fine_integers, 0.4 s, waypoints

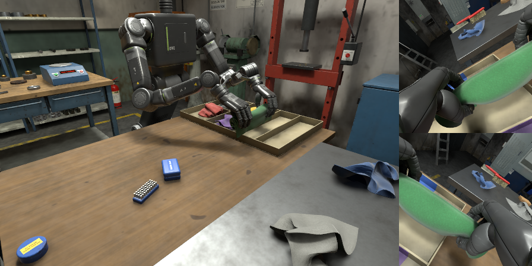R 549 -82 904, 16 17 -97, 98 7 17, 23, tips 15 28 124, 21 66 125, 4 65 125, -13 60 122, -28 62 109. L 554 81 901, 16 -17 -97, -98 7 -17, 22, tips 15 -29 124, 21 -66 125, 4 -66 125, -13 -62 122, -28 -64 109. Base. Camera 1049 -839 1272, -64 64 -42, 71 70 -2
54875,-8196,90373,21073,23005,3616,2283,1545,2781,12435,2091,6634,12510,384,6496,12481,-1281,6045,12170,-2781,6222,10918,55447,8107,90127,-21080,22959,-3665,2208,1517,-2935,12411,2117,-6641,12521,375,-6644,12486,-1280,-6176,12197,-2752,-6353,10914,0,0,0

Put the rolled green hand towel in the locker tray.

54871,-8151,90382,21066,22998,3596,2146,1538,2817,12438,2088,6560,12492,387,6432,12446,-1277,6044,12150,-2778,6215,10919,55452,8171,90140,-21074,22954,-3656,2067,1514,-3011,12394,2104,-6470,12488,374,-6622,12481,-1279,-6140,12190,-2762,-6420,10916,2,1701,0
